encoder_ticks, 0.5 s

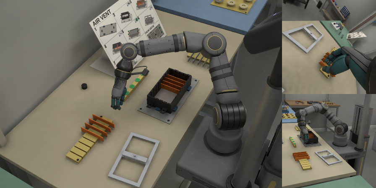R joints 54 51 86 95 -17 63 -65, 456 131 959, 2 2 -100, -4 100 1, 12, tips 13 27 105, 20 52 105, 6 52 105. Torso joints 473. Base. Camera -81 847 1922, 37 -60 -71, -86 -51 -2
2664,2625,3027,3130,1850,2770,1304,12,13,27,105,20,52,105,6,52,105,473,0,0,2048

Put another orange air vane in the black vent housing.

2299,2688,2870,2884,1787,2742,1418,12,13,27,105,20,52,105,6,51,105,473,0,0,2048
